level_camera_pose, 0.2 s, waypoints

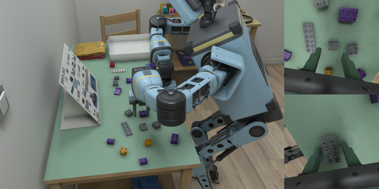R 107 876 1185, 0 100 0, -100 0 -2, 48. L -13 805 998, -1 100 0, 99 1 12, 48. Base. Camera 893, -1 57 82, 100 1 0
R527719546500600500400500498048 L497701499499600500599501512048 B500500500

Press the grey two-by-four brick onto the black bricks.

hold
